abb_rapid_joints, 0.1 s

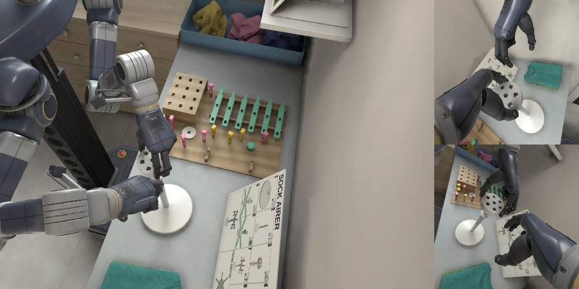R joints 80 83 -55 91 111 -99 -42, 403 -354 1169, 1 -1 -100, 50 87 0, 70, tips 15 4 125, 24 89 126, 6 89 125, -10 40 66, -21 39 60. L joints -71 66 29 85 -23 -103 0, 383 -229 1151, -13 -18 -98, -77 63 -1, 73, tips 15 -5 125, 23 -93 127, 6 -93 125, -10 -43 56, -22 -42 51. Torso joints 628. Base. Camera 623 -575 1893, -10 50 -86, 97 25 3
T_ROB_R: MoveAbsJ [79.6,83.1,-54.7,90.9,111.2,-99.5,-42.2], vmax, fine, tool0;
T_ROB_R: g_MoveTo 70.3;
T_ROB_R: Set_thumb [14.9,3.9,124.6];
T_ROB_R: Set_index [23.8,89.2,125.5];
T_ROB_R: Set_middle [6.3,89.1,125.4];
T_ROB_R: Set_ring [-9.8,40.4,66.3];
T_ROB_R: Set_little [-21.0,38.8,59.9];
T_ROB_L: MoveAbsJ [-71.4,65.9,28.8,84.8,-22.6,-103.3,-0.4], vmax, fine, tool0;
T_ROB_L: g_MoveTo 73.1;
T_ROB_L: Set_thumb [15.4,-5.1,124.9];
T_ROB_L: Set_index [23.2,-93.3,127.2];
T_ROB_L: Set_middle [6.0,-93.0,125.5];
T_ROB_L: Set_ring [-10.5,-43.2,55.8];
T_ROB_L: Set_little [-22.0,-41.8,51.2];
Set_torso [628.0];
Set_base [0.0,0.0,0.0];

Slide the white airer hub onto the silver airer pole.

T_ROB_R: g_MoveTo 70.7;
T_ROB_R: Set_index [23.9,89.3,125.5];
T_ROB_R: Set_middle [6.3,89.2,125.5];
T_ROB_R: Set_ring [-9.8,40.5,66.3];
T_ROB_R: Set_little [-20.8,38.7,59.9];
T_ROB_L: MoveAbsJ [-71.5,65.5,28.7,85.2,-22.7,-103.2,-0.3], vmax, fine, tool0;
T_ROB_L: g_MoveTo 58.3;
T_ROB_L: Set_thumb [15.2,-24.4,124.0];
T_ROB_L: Set_index [23.2,-92.3,127.4];
T_ROB_L: Set_middle [6.1,-77.2,123.6];
T_ROB_L: Set_ring [-10.7,-43.5,55.5];
T_ROB_L: Set_little [-21.2,-40.9,52.0];
Set_base [-0.1,0.0,0.0];
